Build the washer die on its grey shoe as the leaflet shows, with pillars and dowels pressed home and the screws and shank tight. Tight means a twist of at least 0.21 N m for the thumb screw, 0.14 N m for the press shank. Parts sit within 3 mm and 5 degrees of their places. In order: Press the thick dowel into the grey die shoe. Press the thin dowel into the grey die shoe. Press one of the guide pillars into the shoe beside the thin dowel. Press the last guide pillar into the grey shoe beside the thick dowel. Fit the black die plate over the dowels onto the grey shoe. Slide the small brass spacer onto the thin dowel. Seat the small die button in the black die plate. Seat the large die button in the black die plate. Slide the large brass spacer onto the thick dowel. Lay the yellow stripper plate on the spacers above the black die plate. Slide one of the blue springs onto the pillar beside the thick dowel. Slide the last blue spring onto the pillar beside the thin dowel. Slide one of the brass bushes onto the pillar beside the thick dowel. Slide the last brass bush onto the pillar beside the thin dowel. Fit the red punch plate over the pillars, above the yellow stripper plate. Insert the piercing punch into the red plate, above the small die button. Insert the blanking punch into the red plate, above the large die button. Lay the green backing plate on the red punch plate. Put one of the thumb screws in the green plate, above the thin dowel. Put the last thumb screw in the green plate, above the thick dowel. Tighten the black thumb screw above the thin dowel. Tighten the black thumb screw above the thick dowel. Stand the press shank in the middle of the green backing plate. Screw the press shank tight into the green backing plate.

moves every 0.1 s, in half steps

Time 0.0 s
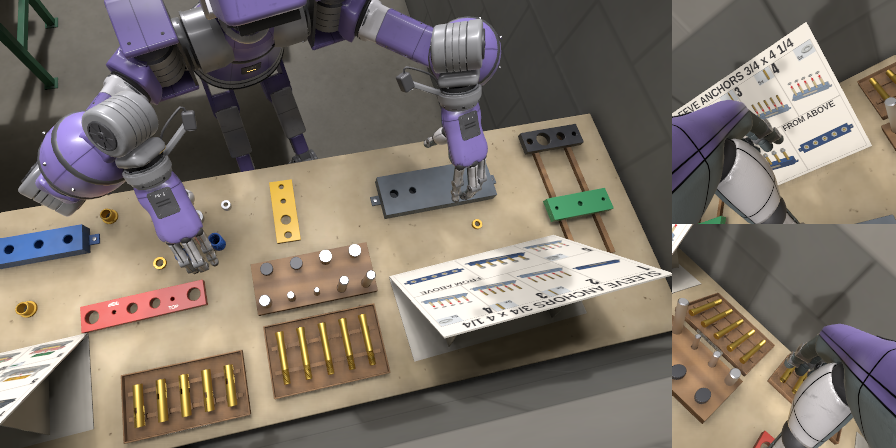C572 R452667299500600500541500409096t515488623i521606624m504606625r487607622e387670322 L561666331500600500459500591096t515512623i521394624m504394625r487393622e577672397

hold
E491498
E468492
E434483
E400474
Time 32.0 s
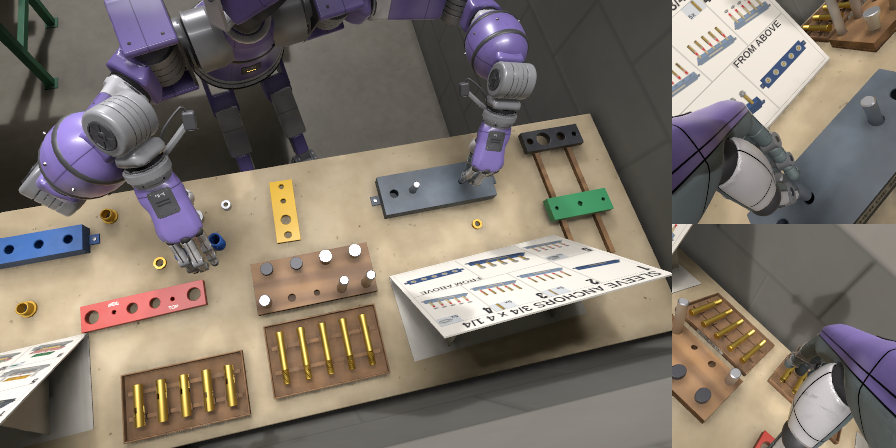C572 R452667300500600500541500409096t515488623i521606624m504606625r487607622e388670322 L590709350501600499511501599002t515463624i523447625m506444625r490457555e585677446

Lt498490496i500502499
hold
hold
L501502502
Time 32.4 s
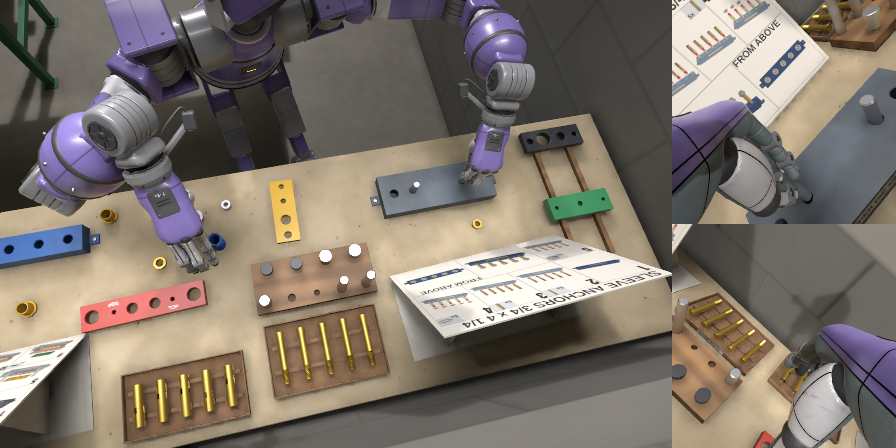C572 R452667299500600500541500409096t515488623i521606624m504606625r487607622e388670322 L590709350501600498511501599002t515462624i524447625m506444625r490457555e584677446

L503506501
L503510501
L502510499
L500510500
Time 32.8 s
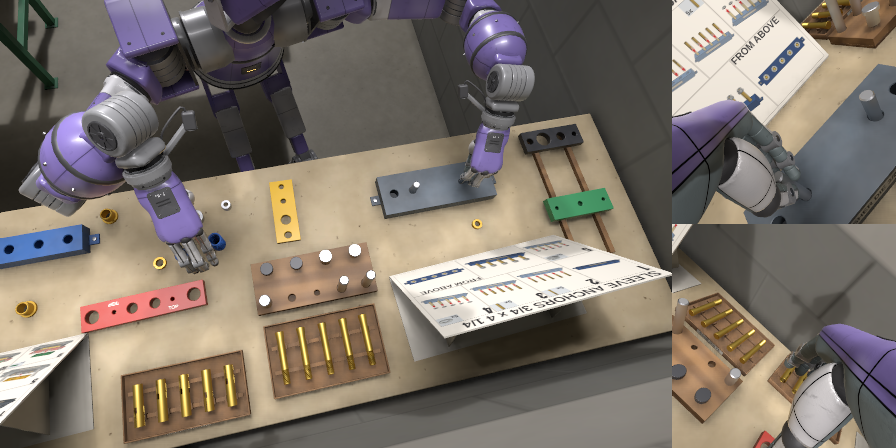C572 R452667299500600500541500409096t515488623i521606624m504606625r487607622e388670322 L590711350501600498511501599002t515462624i524447625m506444625r490457555e584677446

L498510501
hold
hold
Lt499488496m499510495
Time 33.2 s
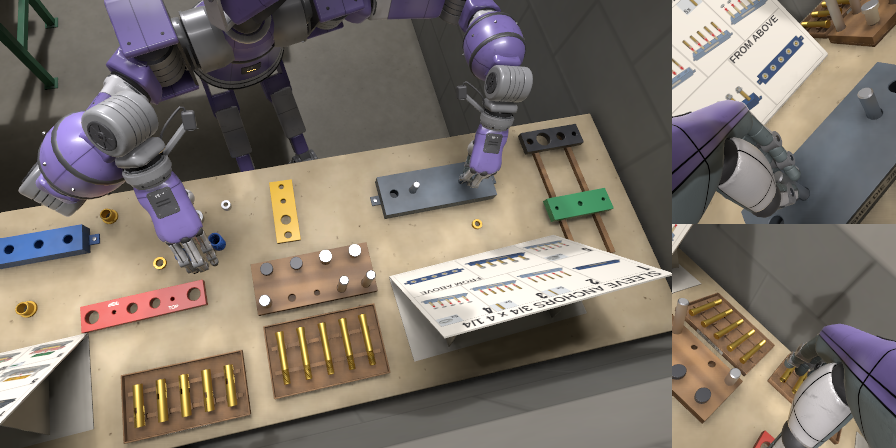C572 R452667300500600500541500409096t515488623i521606624m504606625r487607622e388670322 L590711350501600498510502599002t515462624i524447625m506444625r490457555e584677447

Lt499487495i499503499
L500504500t500482493i498505498m499513493r500500501
L500508500t501474488i497509496m499517491
L500512500t502473488i498510496
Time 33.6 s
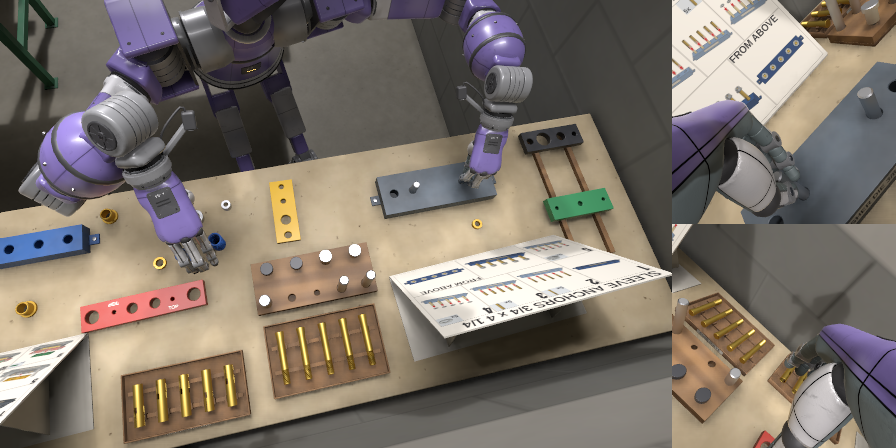C572 R452667300500600500541500409096t515488623i521606624m504606625r487607622e388670322 L590712350501600498510502599001t515461623i523447625m506444625r490457556e584677447

L498516501i498510496
L497516499t502473487
L498516501t504472487i498506497
L499520503
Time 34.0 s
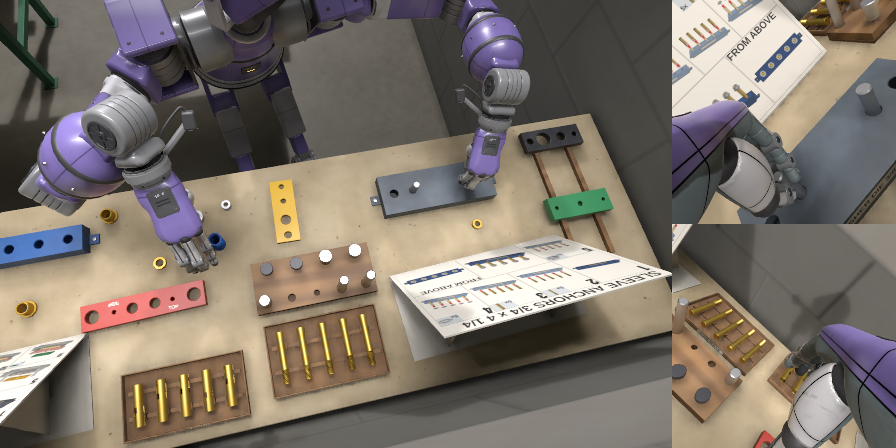C572 R452667300500600500541500409096t515488623i521606624m504606625r487607622e388670322 L590714350501600498510502599001t513462623i524450624m510443626r490457556e584677447

L499522503
L498524501
L500520500t506472487i498505498m495519489
hold
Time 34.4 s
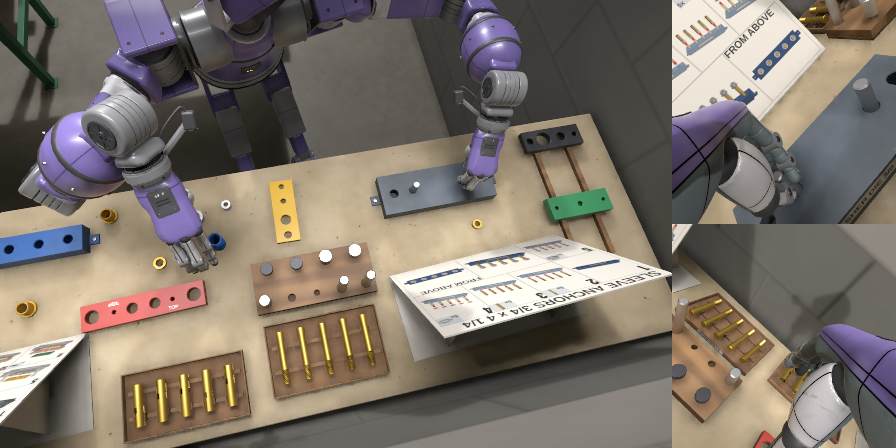C572 R452667300500600500541500409096t515488623i521606624m504606625r487607622e388670322 L590715350501600498510502599000t513462623i524450624m509442625r490457556e584677448

Lm496521488r500500499
hold
Lt507476490i499503499m499517491
L500508500t507481492i499501500m499515492
L500504500t506484494i499500500m499514493
L499500498t506487495i500499500m499513493
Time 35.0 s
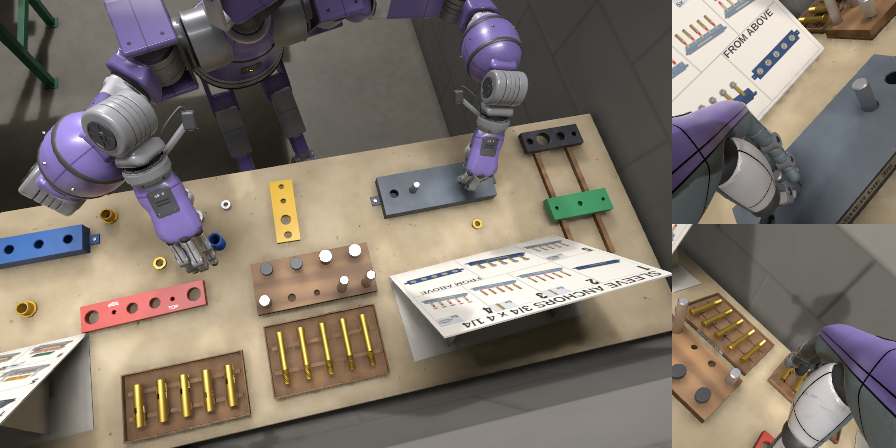C572 R452667300500600500541500409096t515488623i521606624m504606625r487607622e388670322 L590715350501600498511502599001t513461623i523448624m507442625r490457555e584677448

L499496498t505488496m499512494
L499492498t505489497
L501488497t505490497m499511495
Lt505490497
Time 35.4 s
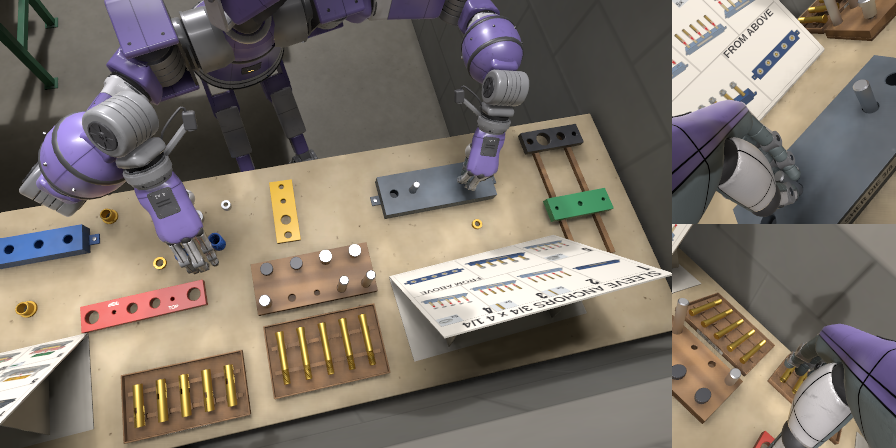C572 R452667299500600500541500409096t515488623i521606624m504606625r487607622e388670322 L590715350501600499511501599003t514463624i524446625m507443625r490457555e584677447

Lt504490497
L500492500t503490497m499509496
Lm499508496
Lt502492497m499505497
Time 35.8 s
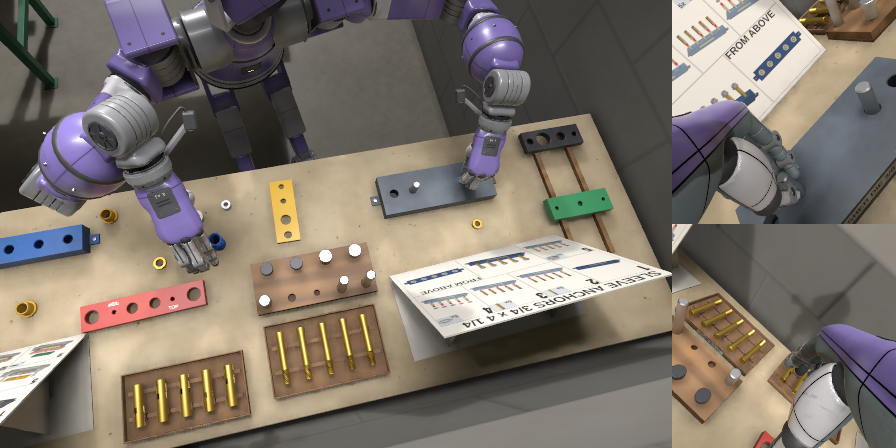C572 R452667299500600500541500409096t515488623i521606624m504606625r487607622e388670322 L590714350501600499511501599003t516463624i524445625m506445625r490457555e584677447

L500498500t500497499i500501500m500501499
L500500500t499501500i500500499m501499501
Lt499501500i500499500m501497501
L500500500t499502500i500498500m500497500
Lt500502500i500498500m500497500
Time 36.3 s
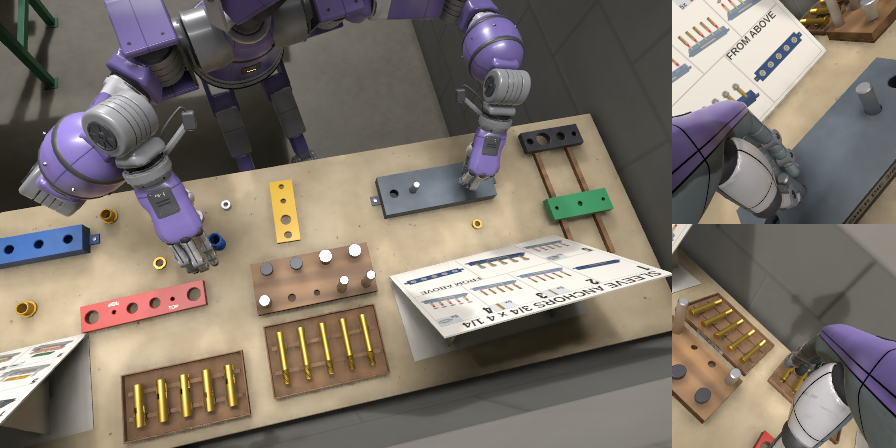C572 R452667299500600500541500409096t515488623i521606624m504606625r487607622e388670322 L590714350501600498511502599008t516466624i525443625m507442625r490457555e584677447

Lt500505500i500494500m500494500r500501502
Lt500510500i499489500m500489500r500501505
Lt499510500i499488500m500488500r500503506
Lr500502506
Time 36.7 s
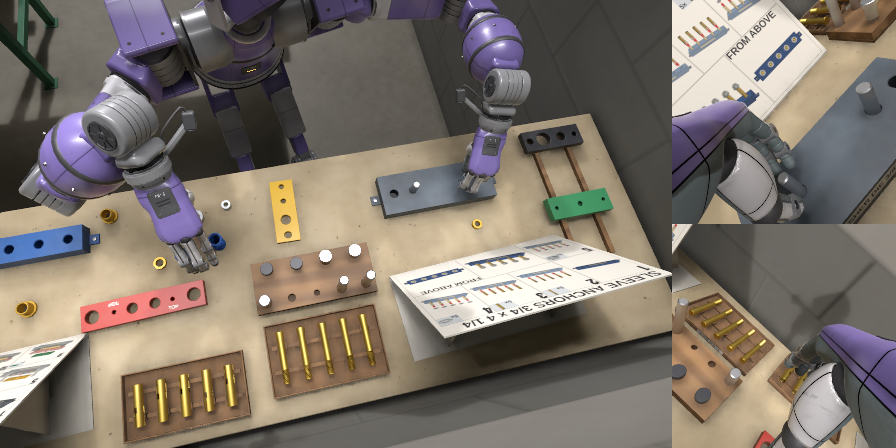C572 R452667299500600500541500409096t515488623i521606624m504606625r487607622e388670322 L590714350501600498511502599030t515476624i524431625m507430625r490460561e584677447

Li500496500r500501505
Lr500500504
Lt500501500
hold
hold
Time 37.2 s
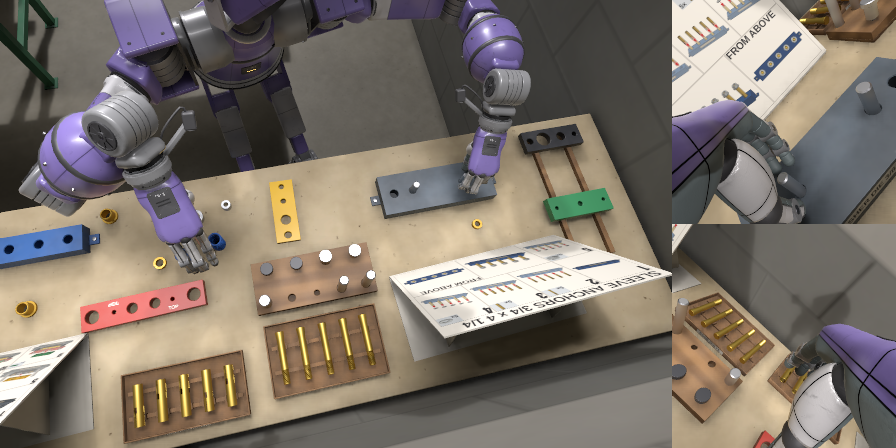C572 R452667299500600500541500409096t515488623i521606624m504606625r487607622e388670322 L590714350501600498511501599034t515478624i524429625m507428625r490460566e584677447

L500486500
L500472500
L499454498
L494446494e503488486
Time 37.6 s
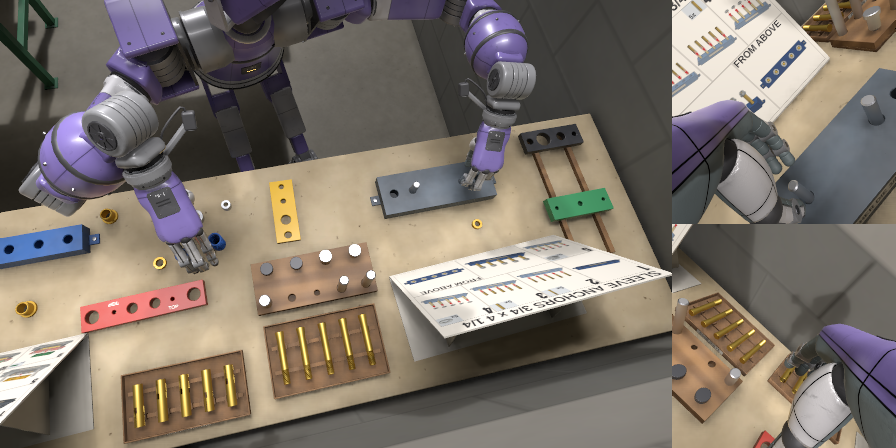C572 R452667300500600500541500409096t515488623i521606624m504606625r487607622e388670322 L590707350501600498510502599034t515478624i524429625m507428625r490460566e584677446

L481446484
L463454471502502499500
L446464458502504499500
L433468447500504500500
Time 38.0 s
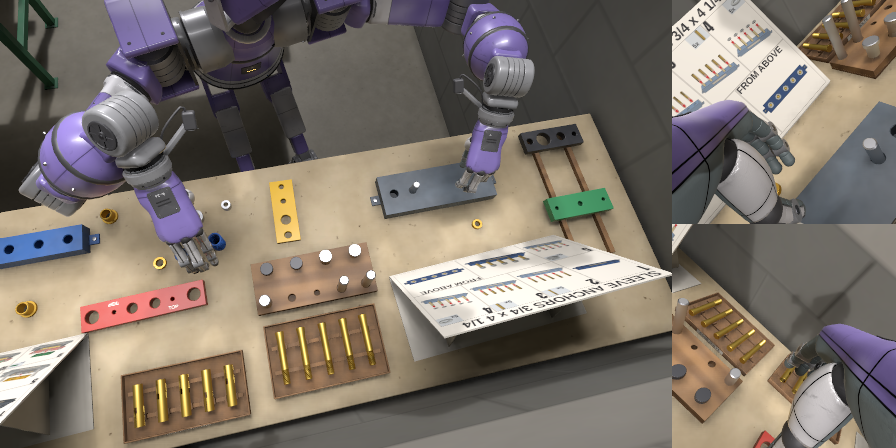C572 R452667300500600500541500409096t515488623i521606624m504606625r487607622e388670322 L582698343501600499512501599034t515478624i524429625m507428625r490460566e585676438

L428472443500504500500
L428474443501506502500
L432476446
L431474444500504500500
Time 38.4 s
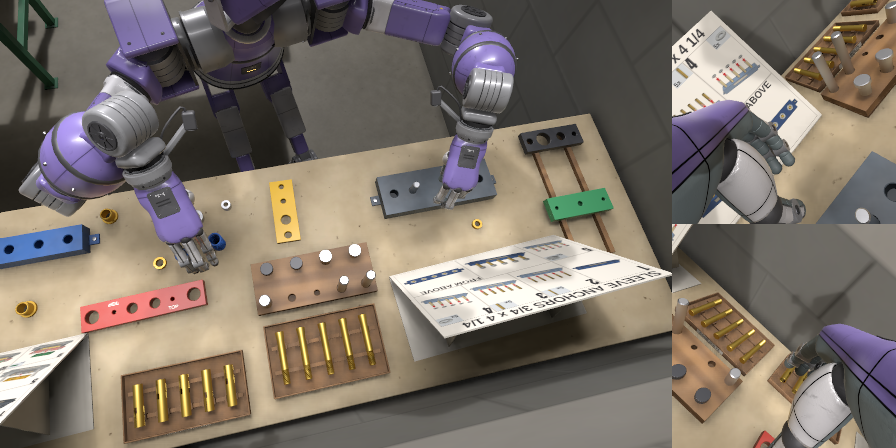C572 R452667299500600500541500409096t515488623i521606624m504606625r487607622e388670322 L567693332500600500515500599034t515478624i524429625m507428625r490460566e585678422

L431474441500504500500
L434476437500504500500e480486421
L437482435500504500500
L437486435500504500500t500501500i500499500m500499500
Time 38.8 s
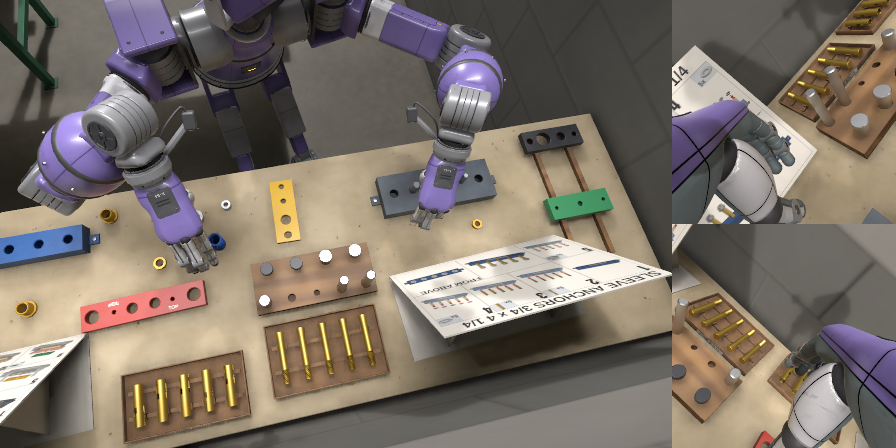C572 R452667300500600500541500409096t515488623i521606624m504606625r487607622e387669322 L554688319501600500518500598034t515478624i524429625m507428625r490460566e581676406

L438494433
L442496428t500502500i500498500m500499500
L445502426
L446504423t500502500i500498500m500499500
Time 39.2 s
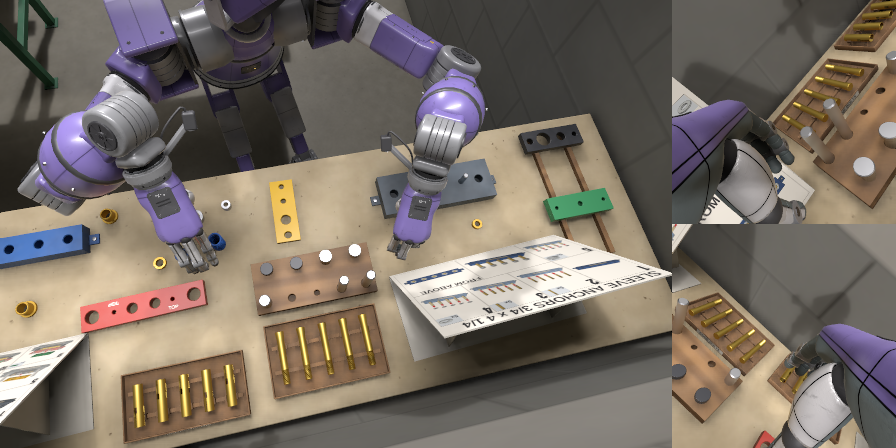C572 R452667299500600500541500409096t515488623i521606624m504606625r487607622e387669322 L542688304500600501519499598037t515479624i524427625m507427625r490460566e572674390

L446506423i500499500
L447506425m500498500
L459512441e461490456
L473518460
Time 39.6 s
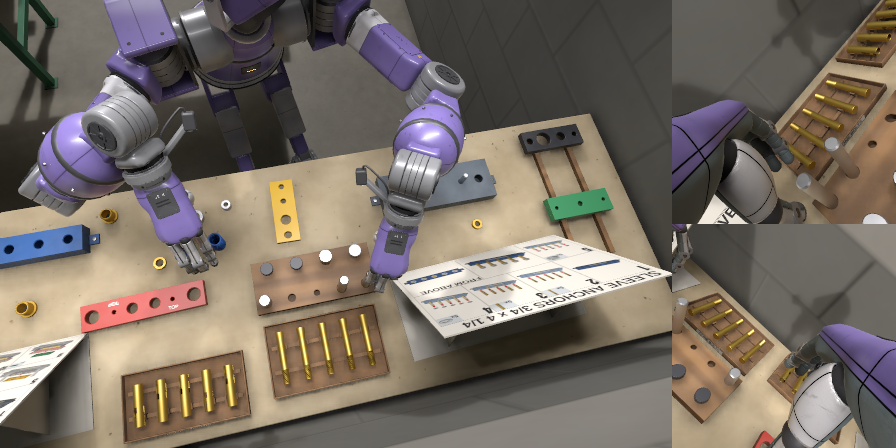C572 R452667299500600500541500409096t515488623i521606624m504606625r487607622e387670322 L532690290501600501519499598040t515480624i524426625m507425625r490460566e562672377

L486528478
L493534488
L496546498
L498546501
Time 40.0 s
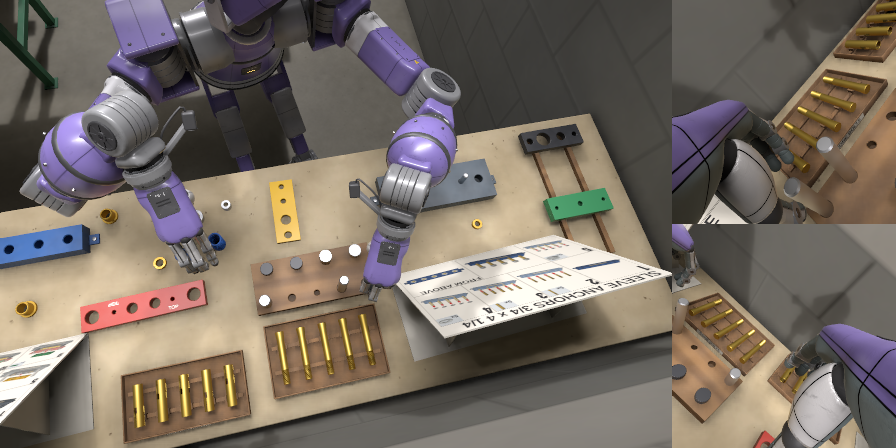C572 R452667299500600500541500409096t515488623i521606624m504606625r487607622e388670322 L530696288501600500519500598040t515480624i524426625m507425625r490460566e561675376

L501542502
L502532499
L502518499
hold
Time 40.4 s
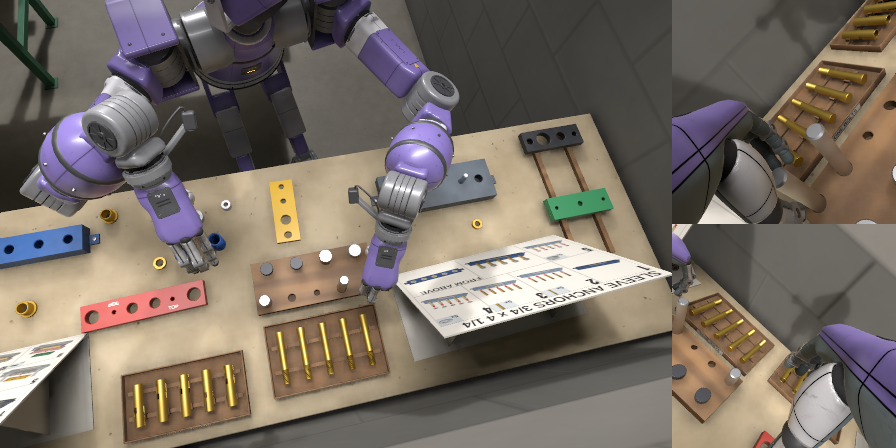C572 R452667299500600500541500409096t515488623i521606624m504606625r487607622e388670322 L530703288501600500519500598040t515480624i524426625m507425625r490460566e561679377

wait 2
L502500499t500499500i500501500m500502500
Lt501495500i500502500
Lt500497500
Lt500498500
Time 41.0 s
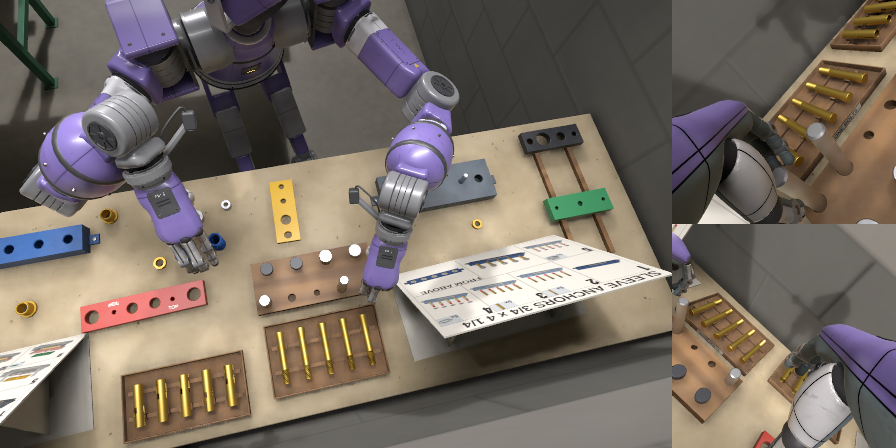C572 R452667299500600500541500409096t515488623i521606624m504606625r487607622e388670322 L531703288500600500519500598035t515477624i524428625m507427625r490460566e561679377

Lt500495499i499503500m499504500r500500499
Lt500499500i500501500m499500500r500500501
Lt500495499i500503499m500502499r500500499
Lt500498500i500504500m500504500r500500501
Lt500497500
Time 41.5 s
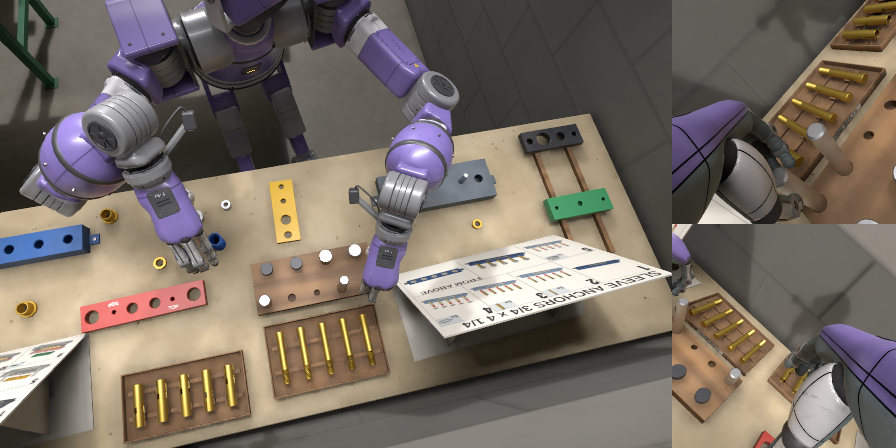C572 R452667299500600500541500409096t515488623i521606624m504606625r487607622e388670322 L531703288501600500519500598026t515472624i524432625m506431625r490460566e561679377

Lt500498501i500503501m500504501
Lt500497500i500504500m500504500
Lt500497500i500505500m500505500
Lt500496500i500506500m500505500
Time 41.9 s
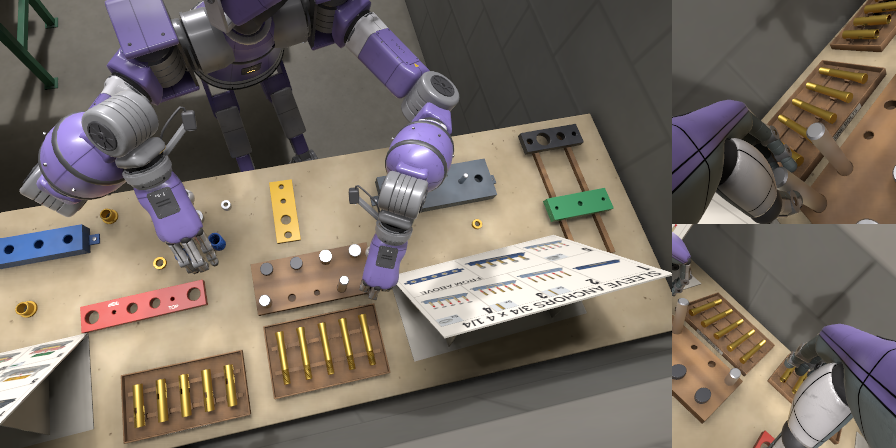C572 R452667299500600500541500409096t515488623i521606624m504606625r487607622e388670322 L531703288501600500519500598017t515469624i524437625m506437625r490460566e561679377

Li500505500m500505500
Lt500501500i500506500m500505500
Lt500497499i500503499m500502499
Lt501487496i499505498m500504498r500500498
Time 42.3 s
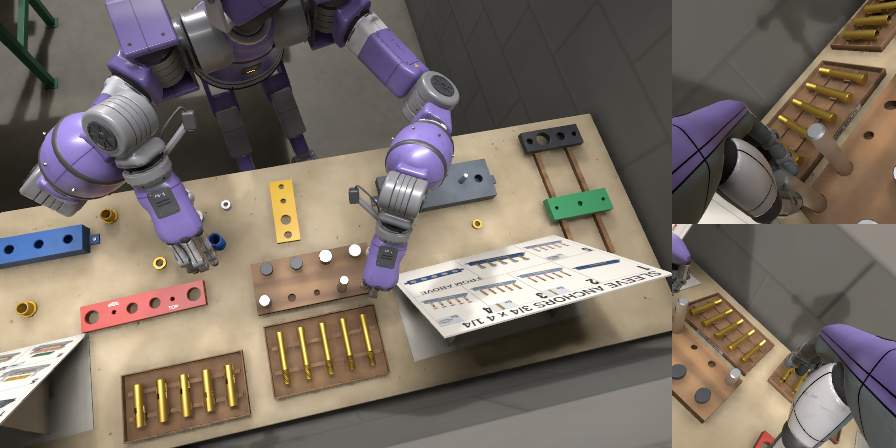C572 R452667299500600500541500409096t515488623i521606624m504606625r487607622e388670322 L531703288501600500519500598014t515470624i524441626m506440625r490460566e561679377

Lt502478493i498507497m500506496r500500497
Lt502478492i498509496m500509496r500500497
Li498511496r500500497
Lt502480493m499510496r500500497
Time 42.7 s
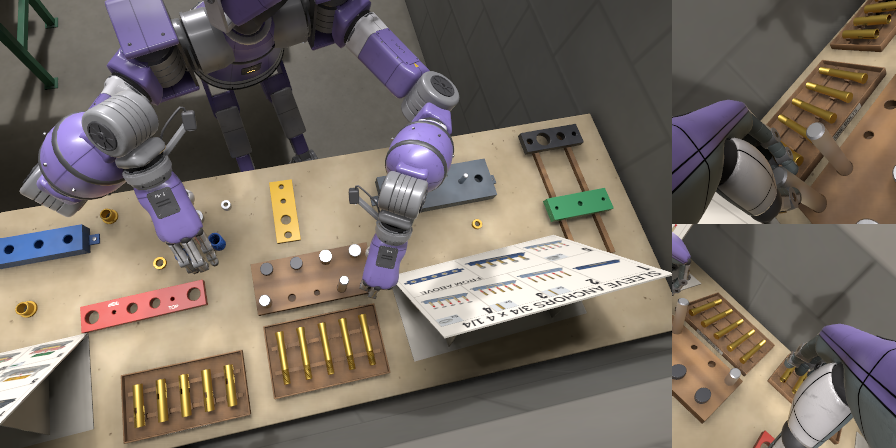C572 R452667299500600500541500409096t515488623i521606624m504606625r487607622e388670322 L531703288501600500519500598012t516467624i524440625m507440625r490460562e561679377

Lr500500497
Lr500500497
L502498499
L502490499r500499497
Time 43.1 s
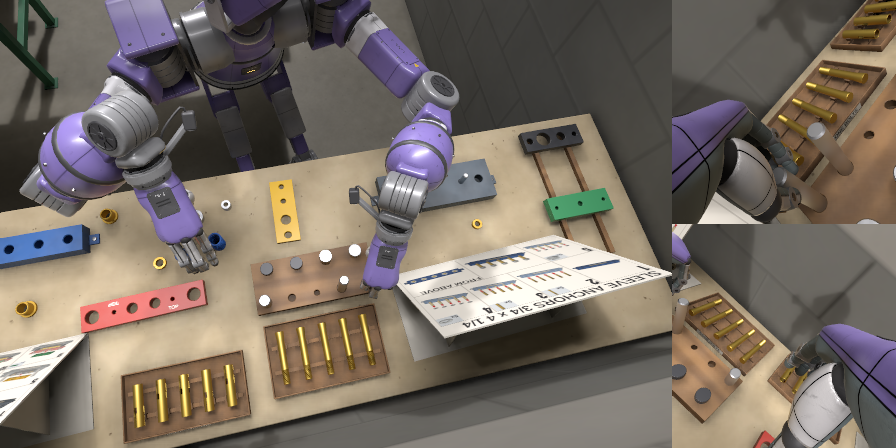C572 R452667299500600500541500409096t515488623i521606624m504606625r487607622e388670322 L531703288501600500519500598012t515467624i524441625m506440625r490460559e561679377

L500480500
L497470499
L499466498r500499499
L499456498
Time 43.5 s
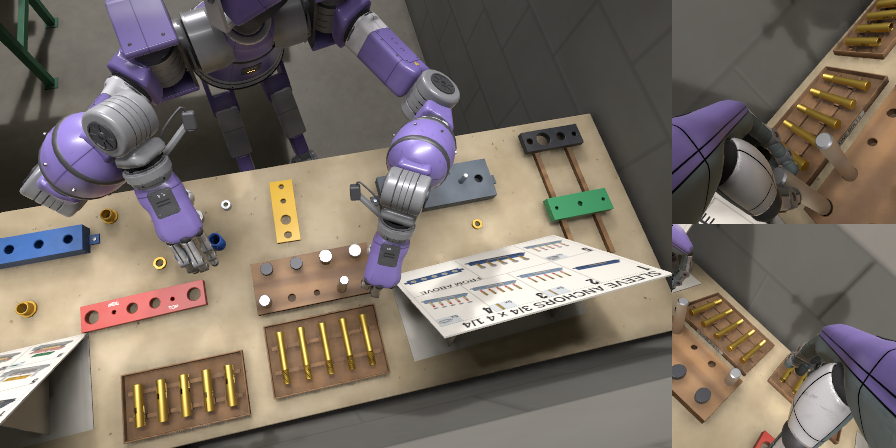C572 R452667299500600500541500409096t515488623i521606624m504606625r487607622e388670322 L531697287500600500518500598011t515467624i524441625m506440625r490458556e561677376

L499450503
L508444516r500499499
L520446532
L535454554e538482540
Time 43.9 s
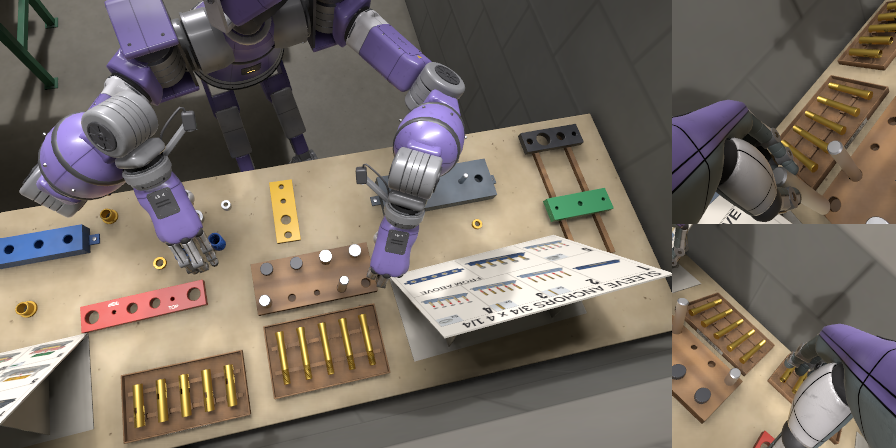C572 R452667299500600500541500409096t515488623i521606624m504606625r487607622e388670322 L533687292501600500519500598011t515467624i524441625m506440625r490457556e562672377

L546468571e551492556
L551476579e553500564
L555482581e551502567
L557486573
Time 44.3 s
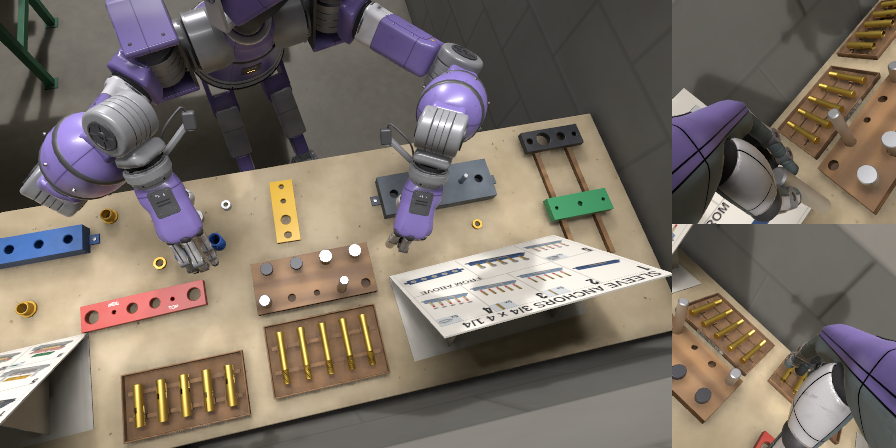C572 R452667300500600500541500409096t515488623i521606624m504606625r487607622e388670322 L542682306501600499518501598011t515467624i524441625m506440625r490457555e572671389

L565488568501498502500
L572492564
L577496561503498501500
L577498561502496499500
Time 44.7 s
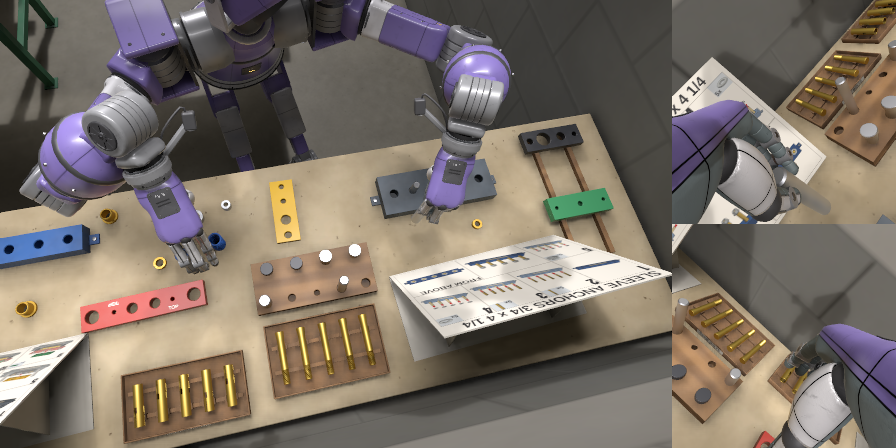C572 R452667299500600500541500409096t515488623i521606624m504606625r487607622e388670322 L559681321500600500517500599011t515467624i524441625m506440625r490457555e580672403

L576498559
L578498555500496500500
L584498557e516496565
L581498556500496500500
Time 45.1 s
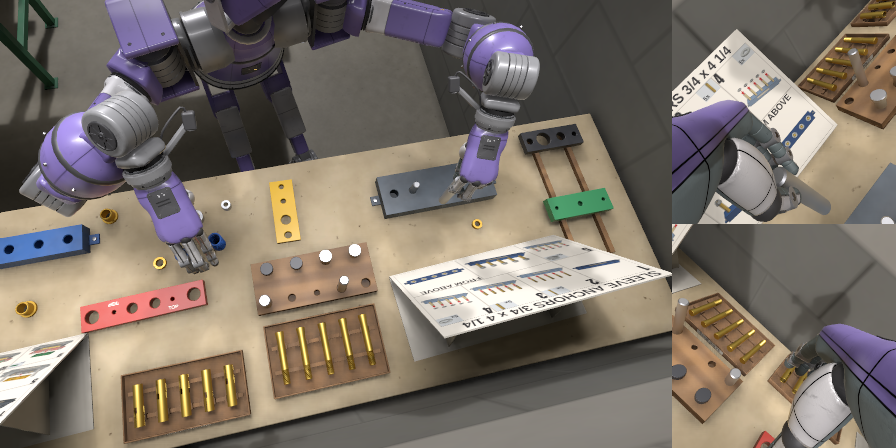C572 R452667299500600500541500409096t515488623i521606624m504606625r487607622e388670322 L575681333500600499515501599011t515466624i524441625m506440625r490457555e584673416

L582500558502496499500
L578500555503496501500
L577496553501496502500
L571500550500496500500
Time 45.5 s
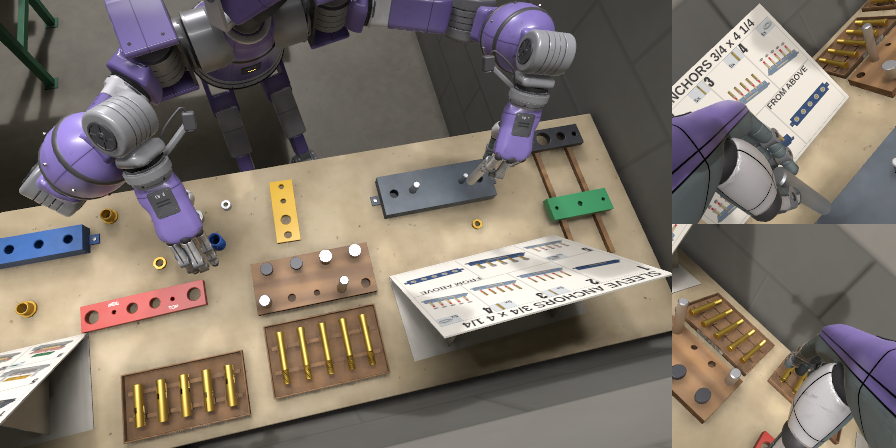C572 R452667299500600500541500409096t515488623i521606624m504606625r487607622e388670322 L591681344500600500512500599011t515466624i524441625m506440625r490457555e586673427

L559508546
L544514537
L529518524500498500500
L518524515
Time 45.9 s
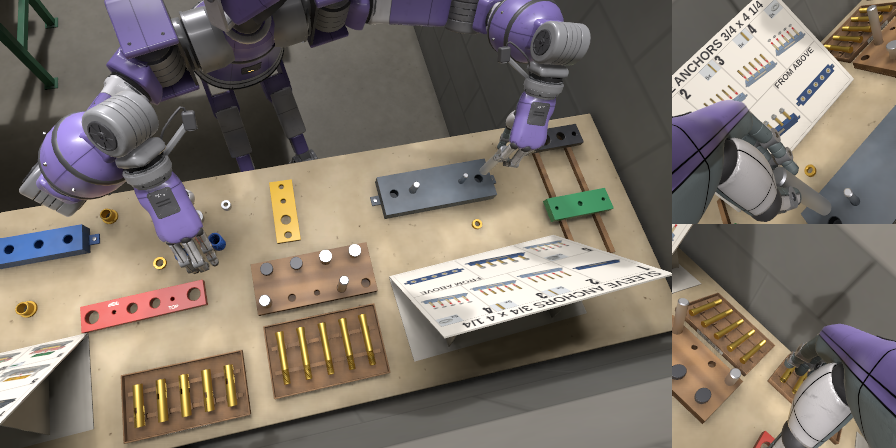C572 R452667299500600500541500409096t515488623i521606624m504606625r487607622e388670322 L600684351500600500510500599011t515466624i524441625m506440625r490457555e586673434

L511530510
L506538506
L503542505
L503536505
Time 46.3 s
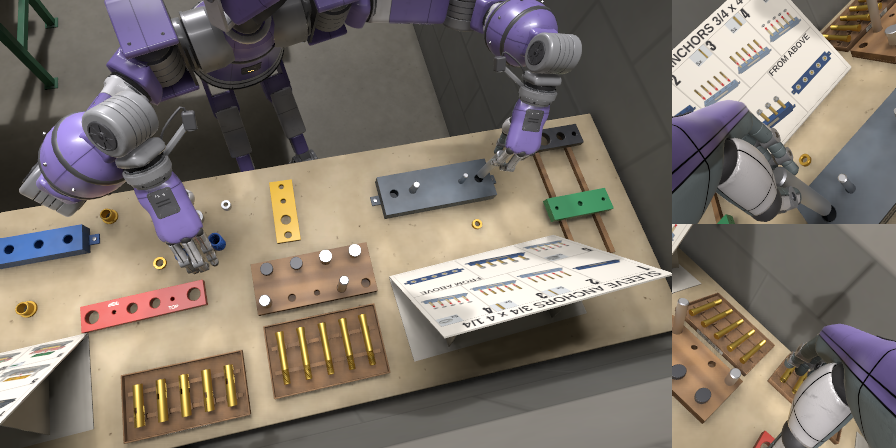C572 R452667299500600500541500409096t515488623i521606624m504606625r487607622e388670322 L601692352500600500510500599011t515466624i524441625m506440625r490457555e585675439

L503528505
L502516503t501481493m500510495
hold
hold
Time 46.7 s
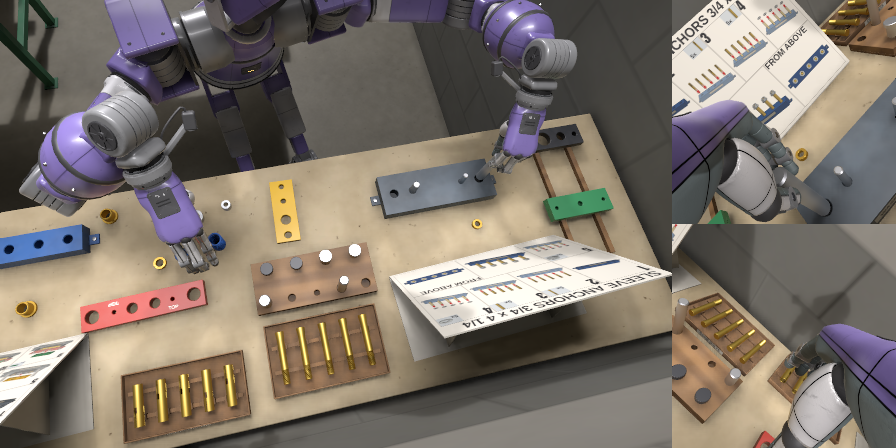C572 R452667299500600500541500409096t515488623i521606624m504606625r487607622e388670322 L602695353500600500510500599011t515467624i524441625m506440625r490457555e585675441

hold
L500504500497500499500
L500508500
L501506502497500499500
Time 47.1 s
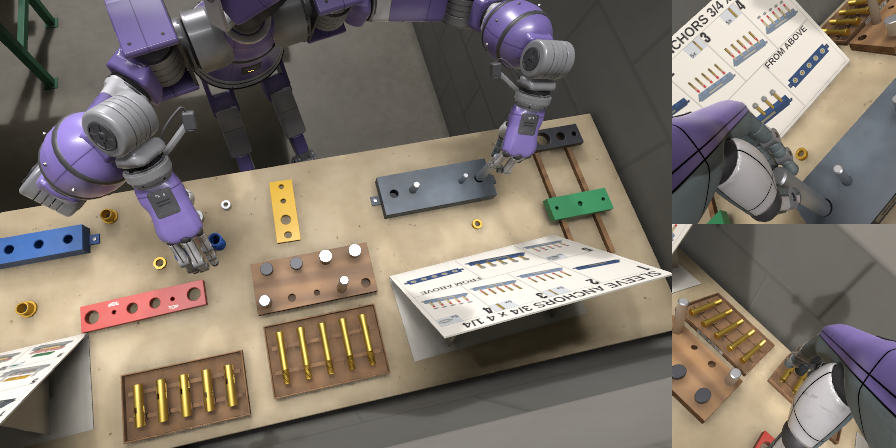C572 R452667299500600500541500409096t515488623i521606624m504606625r487607622e388670322 L602696353500600499510501599011t515467624i524441625m506440625r490457555e585675442

hold
hold
hold
L498502501
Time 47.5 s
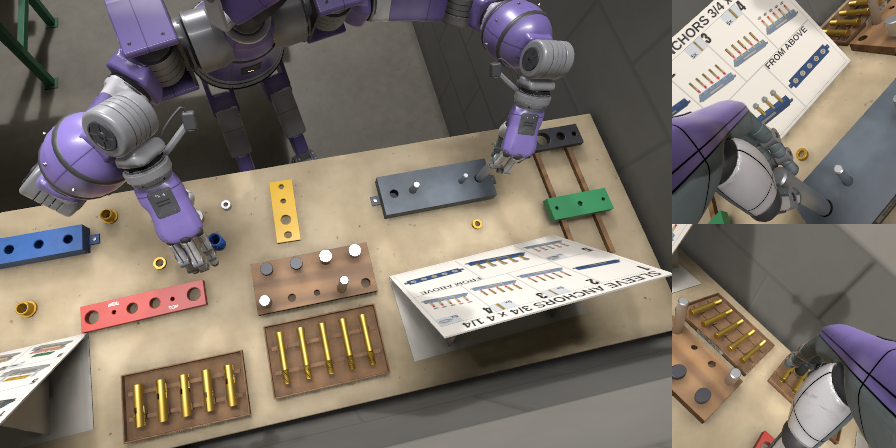C572 R452667299500600500541500409096t515488623i521606624m504606625r487607622e388670322 L602697353500600498510502599011t515467624i524441625m506440625r490457555e585675442

L497506499
L498508501
L498508501
L499508503
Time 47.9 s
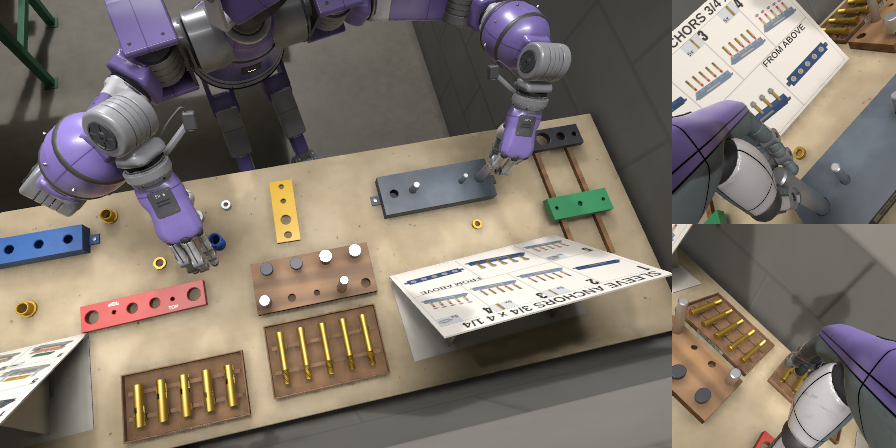C572 R452667299500600500541500409096t515488623i521606624m504606625r487607622e388670322 L601699353500600498510502599011t515467624i524441625m506440625r490457555e585676443

L500508500
hold
hold
hold
L498504501t502477491i498513495m500512494
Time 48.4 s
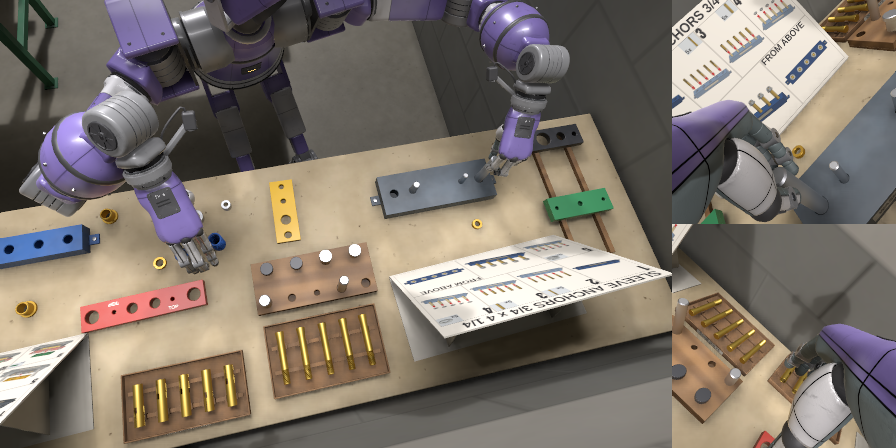C572 R452667299500600500541500409096t515488623i521606624m504606625r487607622e388670322 L601700353500600498510502599011t515467624i524441625m506440625r490457555e585676444

L498508501t503470486i497517493m499516492
L500512500t503468486
L500512500t503468485i496517493m499517491
L500510500m501518491
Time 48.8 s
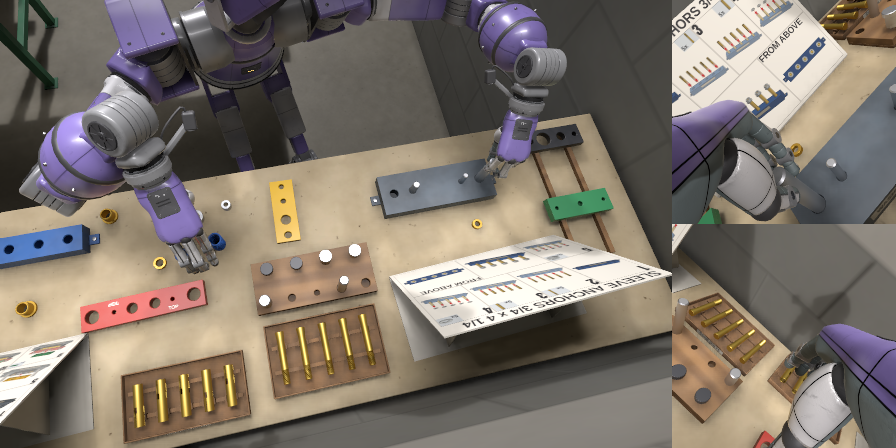C572 R452667299500600500541500409096t515488623i521606624m504606625r487607622e388670322 L601702353500600498510502599009t515465624i524443625m504440625r490457555e585676444

L500508500
L500514500e500494504
L500518500
hold
